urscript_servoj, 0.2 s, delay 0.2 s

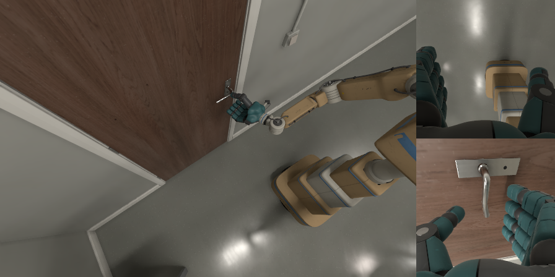R joints -6 36 91 -46 -73 -85, 410 -730 1032, 26 -95 -16, -1 17 -99, 73, tips 0 -52 181, 43 46 184, 14 46 184, -14 46 184, -43 46 184. L joints 49 13 55 14 -102 97, 653 241 995, 0 0 -100, 0 -100 0, 156, tips 0 97 180, 43 -93 183, 14 -93 183, -14 -93 183, -43 -93 183. Torso joints 680. Camera 826 -313 1934, -18 -33 -93, -83 56 -4
servoj([-0.1035, 0.6237, 1.5796, -0.8051, -1.2705, -1.4799]) # right
rq_move(136) # right
set_thumb([0.000, -0.052, 0.181]) # right
set_index([0.043, 0.046, 0.184]) # right
set_middle([0.014, 0.046, 0.184]) # right
set_ring([-0.014, 0.046, 0.184]) # right
set_little([-0.043, 0.046, 0.184]) # right
servoj([0.8569, 0.2185, 0.9567, 0.2510, -1.7854, 1.6897]) # left
rq_move(0) # left
set_thumb([0.000, 0.097, 0.180]) # left
set_index([0.043, -0.093, 0.183]) # left
set_middle([0.014, -0.093, 0.183]) # left
set_ring([-0.014, -0.093, 0.183]) # left
set_little([-0.043, -0.093, 0.183]) # left
set_torso([0.680])

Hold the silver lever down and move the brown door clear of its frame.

servoj([-0.0607, 0.6407, 1.5022, -0.7942, -1.2336, -1.4618]) # right
rq_move(171) # right
set_thumb([0.000, -0.039, 0.181]) # right
set_index([0.043, 0.034, 0.184]) # right
set_middle([0.014, 0.034, 0.184]) # right
set_ring([-0.014, 0.034, 0.184]) # right
set_little([-0.043, 0.034, 0.184]) # right
servoj([0.8595, 0.2181, 0.9516, 0.2508, -1.7831, 1.6891]) # left
